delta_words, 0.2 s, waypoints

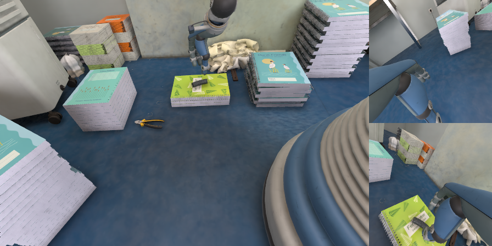R 30 425 796, -1 100 2, -36 -2 93, 67, tips 27 28 198, 37 121 200, 7 121 199, -22 122 194. L -120 355 -227, 0 100 0, 99 0 -16, 154, tips 26 17 196, 37 -167 198, 7 -168 200, -22 -169 194. Camera 599, -8 71 69, 99 11 0

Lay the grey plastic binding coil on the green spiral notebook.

R right 9 up 30 near 8 tipnear 1 tipright 1 open 1t500499500i500500500m500500500r500500500 L right 0 tipaway 0
